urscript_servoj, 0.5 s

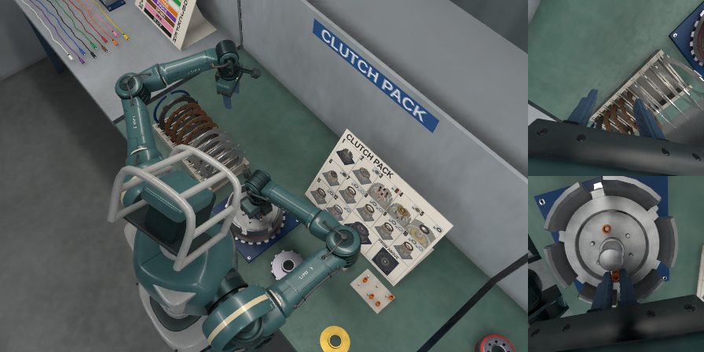R joints 91 1 -98 106 -91 82 11, 302 78 952, 0 -1 -100, 100 7 0, 12. L joints 105 73 -93 94 -85 101 -35, 439 429 1083, 0 0 -100, -83 -56 0, 58. Torso joints 427. Base. Camera -36 -442 2328, 27 40 -88, 82 -58 -1
servoj([1.5867, 0.0113, -1.7187, 1.8466, -1.5962, 1.4298, 0.1937]) # right
rq_move(227) # right
servoj([1.8405, 1.2688, -1.6271, 1.6383, -1.4770, 1.7641, -0.6045]) # left
rq_move(120) # left
set_torso([0.427])
set_base([0.000, 0.000, 0.0000])

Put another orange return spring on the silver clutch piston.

servoj([1.5588, 0.0167, -1.7500, 1.8462, -1.6364, 1.3993, 0.1934]) # right
rq_move(234) # right
set_base([0.000, 0.000, 0.0001])
